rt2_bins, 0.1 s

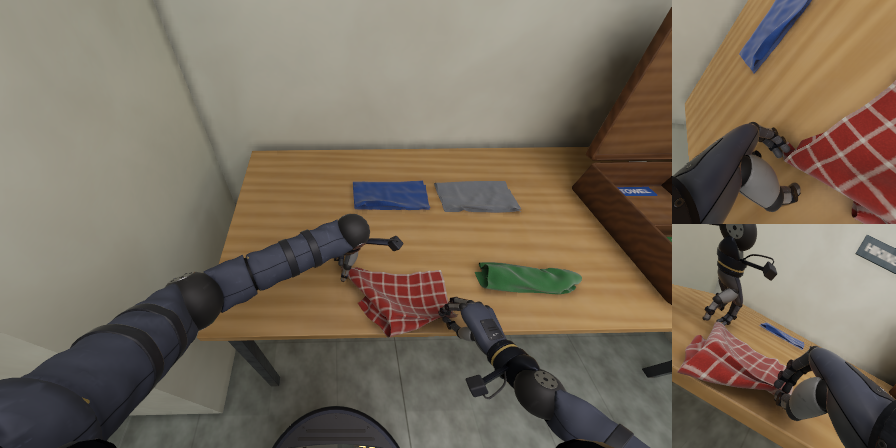R 378 -264 36, 43 27 -86, 88 8 47, 0, tips 15 40 123, 23 55 125, 6 55 124, -10 43 56, -22 42 51. L 515 -21 25, -30 15 -94, -95 4 30, 46, tips 15 -16 124, 24 -77 125, 6 -77 125, -10 -40 66, -22 -39 59. Base. Head 0 50. Camera 126 0 681, 64 0 -77, 0 -100 0

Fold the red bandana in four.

0 129 123 128 128 132 128 255 128 128 128 128 128 128 128 128 128 128 128 128 128 128 128 128 128 128 128 128 128 130 128 128 128 128 128 128 128 128 128 128 128 128 128 128 128 128 128 128 128 128
